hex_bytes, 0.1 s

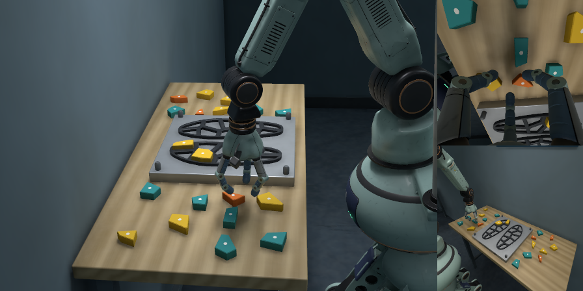R 32 709 1121, 0 100 1, -74 -1 68, 48, tips 0 -32 147, 28 16 147, -28 16 147. Base. Camera 784, -2 47 88, 100 4 0

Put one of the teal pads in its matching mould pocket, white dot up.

8AA6D282380580A6D5A89800800800800800800800800800800800800
